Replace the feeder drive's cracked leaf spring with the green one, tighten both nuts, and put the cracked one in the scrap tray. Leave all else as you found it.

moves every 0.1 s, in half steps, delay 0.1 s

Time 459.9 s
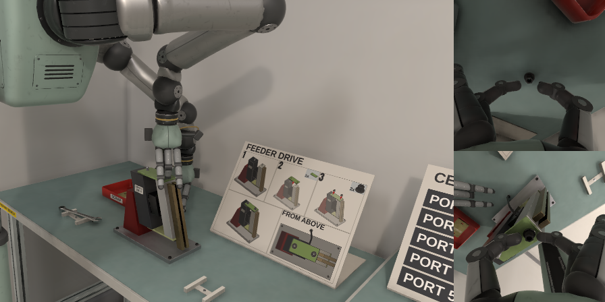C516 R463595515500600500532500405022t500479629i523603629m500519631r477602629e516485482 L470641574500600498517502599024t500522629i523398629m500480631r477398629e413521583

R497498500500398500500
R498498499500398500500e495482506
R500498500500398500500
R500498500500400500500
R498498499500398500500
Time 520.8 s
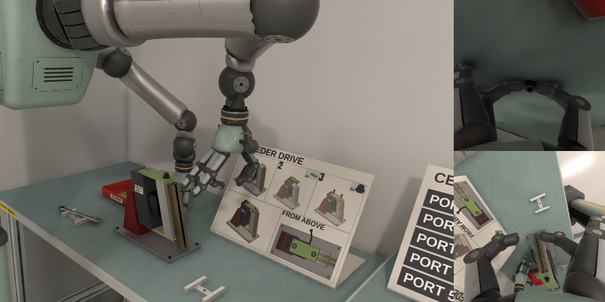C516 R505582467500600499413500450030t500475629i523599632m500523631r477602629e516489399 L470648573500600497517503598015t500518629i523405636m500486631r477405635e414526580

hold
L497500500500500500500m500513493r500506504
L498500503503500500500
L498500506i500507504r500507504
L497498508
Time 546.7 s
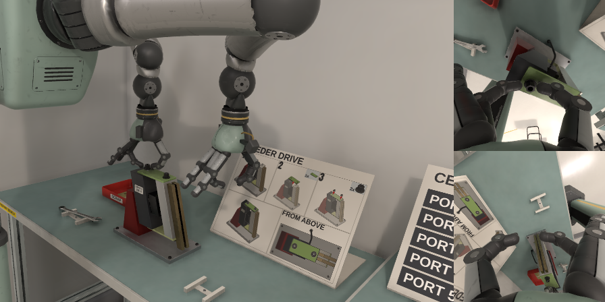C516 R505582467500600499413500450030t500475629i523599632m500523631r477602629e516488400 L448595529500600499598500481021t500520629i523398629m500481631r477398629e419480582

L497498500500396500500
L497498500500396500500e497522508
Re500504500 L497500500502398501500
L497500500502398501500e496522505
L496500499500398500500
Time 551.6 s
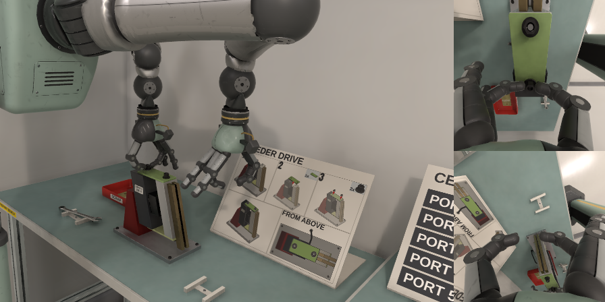C516 R505582467500600499413500450030t500475629i523599632m500523631r477602629e516489400 L449595528500600500429500430014t500518629i523420644m500486631r477422645e422468572

hold
L497498500500500500500
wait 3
Lt500494496m500509495
Lt500498499m500503499
Lt500501500m500499500
hold
Lt500502500m500498500
Lm500498500
Lt500504500i500498499m500496500r500498499
Lt500502500i500488494m500496500r500488493
Li500486492r500483491
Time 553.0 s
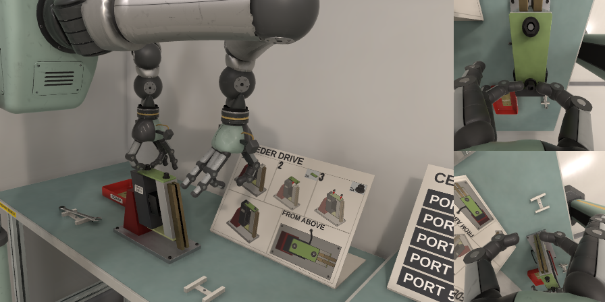C516 R505582467500600499413500450030t500475629i523599632m500523631r477602629e516489399 L449595529500600500429500430020t500521629i523421644m500483631r477421645e422468572

Li500486492r500484490
L497500500500496500500i500487491r500486490
L494500501500474500500i500490492r500494495
L493500502500450500500i500493494r500496497
L493502502500426500500t500499500m500500499
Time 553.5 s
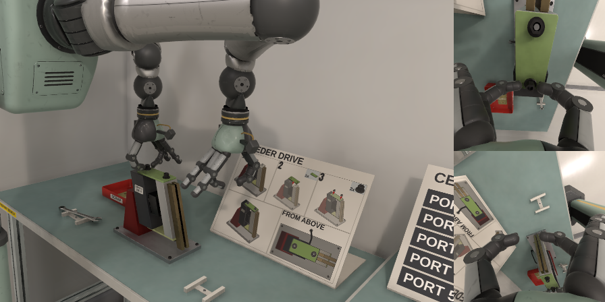C516 R505582467500600499413500450030t500475629i523599632m500523631r477602629e516489399 L448595529500600500439500421023t500521629i523401632m500481631r477404635e422469573

L496500499500408500500r500496497
L496498499500398500500i500496496r500496496
L497498500500396500500r500496496e495522516
L497500500500398500500
L497498500501398498500i500497498r500498498
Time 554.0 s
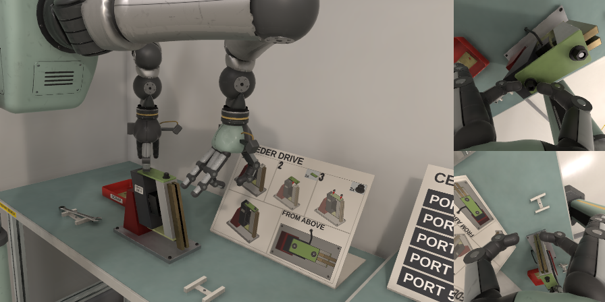C516 R505582467500600499413500450030t500475629i523599632m500523631r477602629e516489399 L448596529500600499523499403022t500521629i523400632m500481630r477402633e420475578

L496498499500396500500
L496498499500396500500i500497497
L496498499500396500500r500498498e495520509
L497498498500398500500i500499499
L498498499500398500500
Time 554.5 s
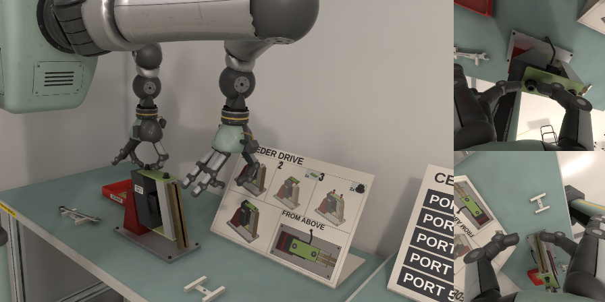C516 R505582467500600499413500450030t500475629i523599632m500523631r477602629e516489399 L448595529500600499593499464022t500521629i523397629m500481630r477404635e419481582

L497498500500398500500
L497500500500396500500
L498500499500398500500e499520504
L498500499500396500500
L498498499500396500500
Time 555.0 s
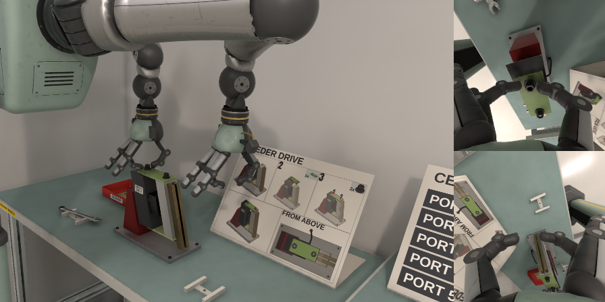C516 R505582467500600499413500450030t500475629i523599632m500523631r477602629e516489399 L448595528501600500582500557022t500521629i523397629m500481630r477405635e417488585

L497500500500398500500
L496500502500400500500
L496500502500416500500e499514502
Re502500501 L498498499500436500500
L498498499500464500500
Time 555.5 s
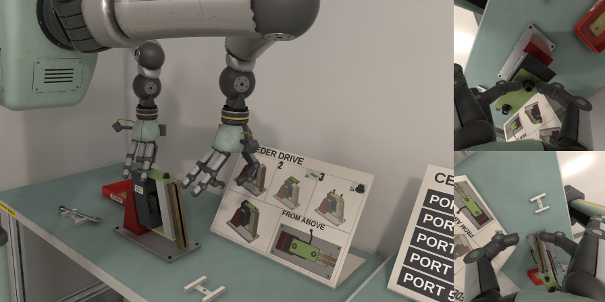C516 R506582467500600499413500450030t500475629i523599632m500523631r477602629e516488400 L448595529500600500510500600022t500521629i523397629m500481630r477405635e416494587

L496500499
hold
hold
Lt500498500m500501500r500493494
Lt500495500m500505500
hold
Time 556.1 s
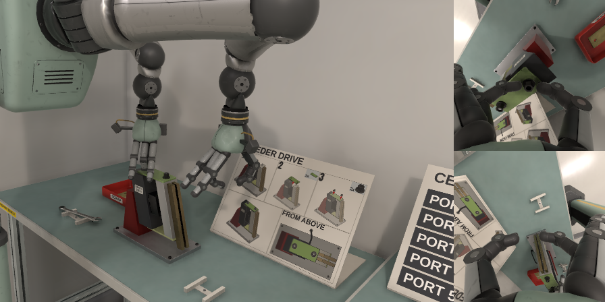C516 R505582467500600499413500450030t500475629i523599632m500523631r477602629e516489399 L448595529500600500500500600021t500520629i523397629m500481630r477403634e416495587

Lt500496500m500505500
Lt500497500m500500501
Lt500500499i500501501m500503498
Lt500497497i500505505m500508496r500501501
Lt500495496i500506505m500512493r500504503
L497500500500504500500i500506505r500507505
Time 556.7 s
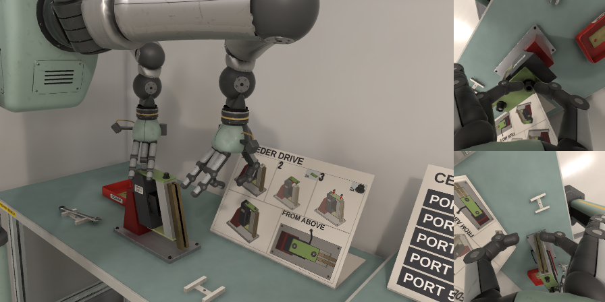C516 R505582467500600499413500450030t500475629i523599632m500523631r477602629e516489399 L448595528500600500500500600015t500517629i523399631m500484631r477400632e416495587

L497498500500524500500t500493496i500506505m500513493r500507506
L497498500501548498500i500506505r500507505
L497498500501574498500i500507505r500507504e506480492
L497498500500592500500i500506504r500507504
L497498500500602500500r500507504
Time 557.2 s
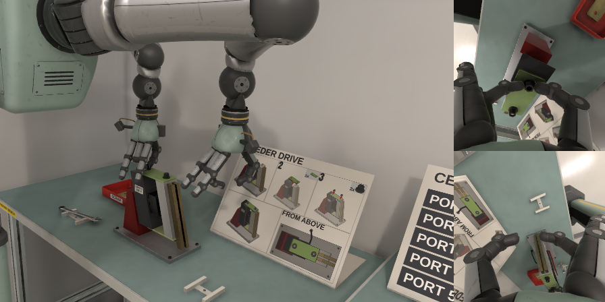C516 R505582467500600499413500450030t500475629i523599632m500523631r477602629e516490399 L448595528501600500542499591015t500517629i523409638m500484630r477411640e416493587

L497498500500604500500i500504503r500507504e507474491
L497498500500602500500i500505503r500507504
L496498502500604500500
L496498502501602498500i500501500
L496498502501602498500i500501500e507474488
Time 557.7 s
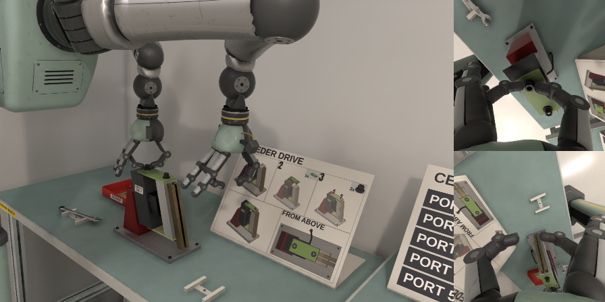C516 R505582467500600499413499450030t500475629i523599632m500523631r477602629e516489399 L448595528500600500599500517014t500517629i523416643m500485631r477420644e418486584

L497498500500604500500i500502501r500501500
L496500499500604500500i500504502
L494500501500604500500
L494500501500604500500i500503501r500501500e506474482
L494500501500604500500
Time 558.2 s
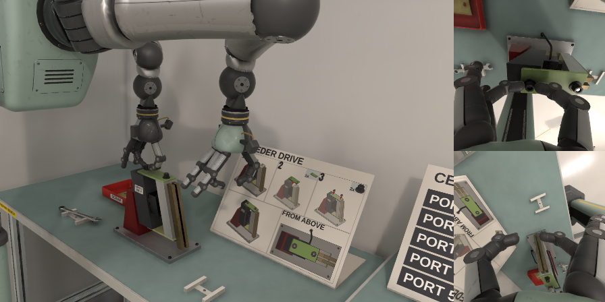C516 R506582467500600499413500450030t500475629i523599632m500523631r477602629e516489400 L448595529500600499569499428014t500517629i523418644m500485631r477421645e419480581

L496500499500602500500i500502501m500512494
L496500499500604500500i500503501
L494500501500604500500
L494500501500606500500e509474479
L494500501500600500500
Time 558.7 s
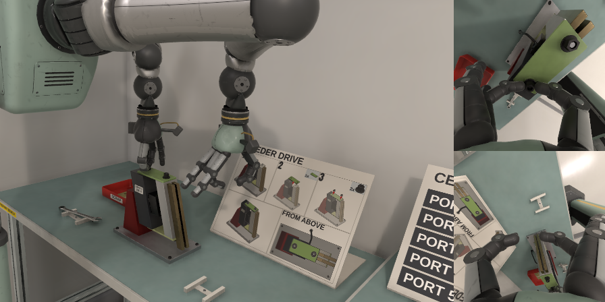C516 R506582467500600499413500450030t500475629i523599632m500523631r477602629e516490399 L448596529500600499480499402014t500517629i523423645m500485630r477422645e421473577

L496500502501586498500
L496500502501562498500
L496500502500534500500
hold
hold
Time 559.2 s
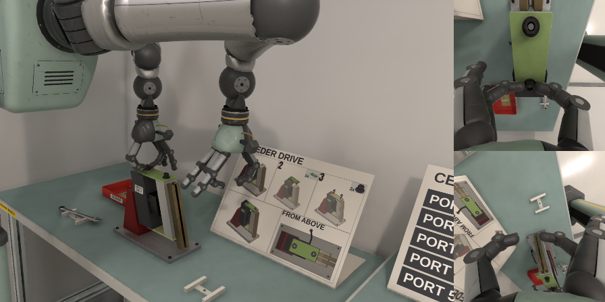C516 R505582467500600499413500450030t500475629i523599632m500523631r477602629e516489399 L448596528500600500429500429014t500517629i523423645m500485630r477422645e422469573

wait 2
Lt500496498m500506497
Lt500501500m500501500
Lm500499500
Lt500501500
Lt500501500m500498500
Lt500502500m500498500
Lt500504500m500497500
Lt500503500i500492496m500497500r500492496
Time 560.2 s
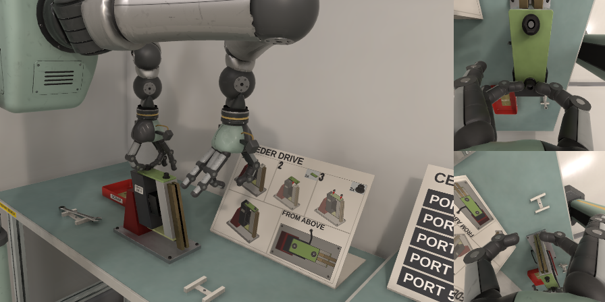C516 R505582467500600499413500450030t500475629i523599632m500523631r477602629e516489399 L448596529500600500429500429017t500519629i523423645m500484631r477422645e422469573

Li500486493r500486492
Lt500501500i500486492r500486492
L497498500500488500500t500499500i500487491r500487492
L497498500500464500500i500487491r500490493
L497498500500438500500t500499500i500491493r500492494
